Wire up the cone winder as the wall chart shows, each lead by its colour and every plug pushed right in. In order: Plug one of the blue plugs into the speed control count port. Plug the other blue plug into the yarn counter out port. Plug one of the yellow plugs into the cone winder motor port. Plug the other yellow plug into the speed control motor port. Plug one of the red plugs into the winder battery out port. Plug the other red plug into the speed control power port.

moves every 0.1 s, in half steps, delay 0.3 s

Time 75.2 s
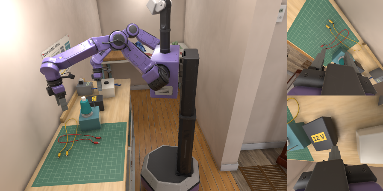C529 R415663558501596474495526596000e480569609 L393631456499600499435500576056e469557488

R478494439477506500500 L493560465500448500496
R478496436477506500500 L496562465500450500500
R478494431474506499500 L496566465498450501495
R476494430476504501500 L497568467498450501500
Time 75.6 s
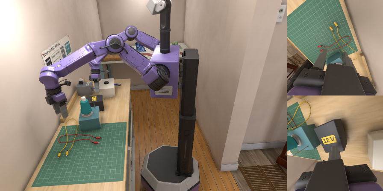C529 R412662550501593462497538593000e477573610 L392639451500600499418500557048e464561488

R477494427476504501500 L496568468498448501496
R478494426476504501500 L497568470500450500500
R477494424476506501500 L500570470500450500496
R478496421477506500500 L500574470501452502500
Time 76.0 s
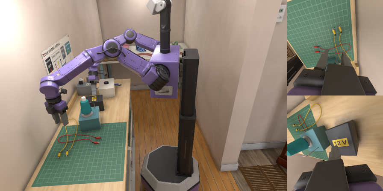C529 R409661540500587451500549587000e475578609 L391649445500600499406500533039e460566486

R476496420477506500500 L501578472501454502497
R475496415476504501500 L499590473498458501500e470554490
R475496415476506501500 L501602474498462501500e467562490
R478498421478504501500 L499602478500468500500
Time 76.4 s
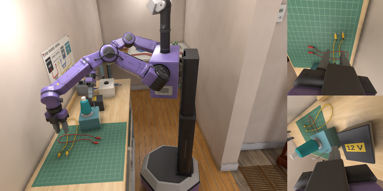C529 R405661528498581441502559581000e472584606 L391660441500600499400500508032e456572484

R481498436483504501500 L499588483500474500500
R489498456 L501560489
R495498476493502500500 L502532493498492501497
L502512499498496501497
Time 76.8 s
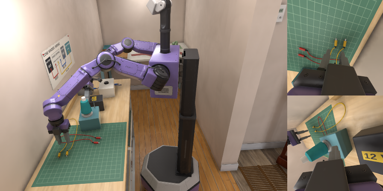C529 R402660516497573432504568573000e470592600 L390674437500600499401500488032e451580482

hold
L501500502500500500500
hold
L500500500
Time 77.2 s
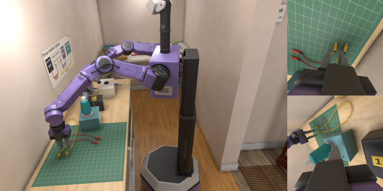C529 R401660512496571429504571571000e469596597 L391680436500600499402500482029e450585480

hold
hold
hold
hold
